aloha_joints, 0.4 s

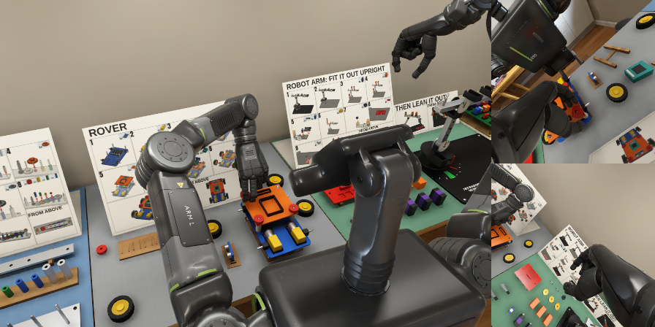R joints 141 56 -75 76 103 -105 4, 461 -351 409, 0 0 -100, 91 42 0, 17, tips 15 24 124, 15 69 126, 6 44 74, -10 40 66, -21 40 59. L joints 121 7 -114 63 146 -107 -131, 475 49 106, 0 1 -100, 100 -4 0, 37, tips 15 -21 125, 24 -73 126, 6 -73 125, -10 -40 66, -21 -39 60. Torso joints 178. Base. Camera -156 249 758, 73 -23 -64, -30 -95 0
[2.106, 0.128, -1.998, 1.105, 2.542, -1.862, -2.282, 0.38, 0.015, -0.021, 0.125, 0.024, -0.073, 0.126, 0.006, -0.073, 0.125, -0.010, -0.040, 0.066, -0.021, -0.039, 0.060, 2.459, 0.979, -1.312, 1.324, 1.798, -1.835, 0.073, 0.18, 0.015, 0.024, 0.124, 0.015, 0.069, 0.126, 0.006, 0.044, 0.074, -0.010, 0.040, 0.066, -0.021, 0.040, 0.059, 0.178, 0.000, 0.000, 0.000]

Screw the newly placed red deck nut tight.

[2.029, 0.401, -1.821, 1.331, 2.512, -1.483, -1.546, 0.39, 0.015, -0.021, 0.124, 0.024, -0.074, 0.125, 0.006, -0.073, 0.125, -0.010, -0.040, 0.066, -0.021, -0.039, 0.059, 2.447, 0.987, -1.314, 1.335, 1.798, -1.826, 0.073, 0.19, 0.016, 0.024, 0.125, 0.015, 0.068, 0.125, 0.006, 0.044, 0.074, -0.010, 0.040, 0.066, -0.021, 0.039, 0.060, 0.182, 0.000, 0.000, 0.000]
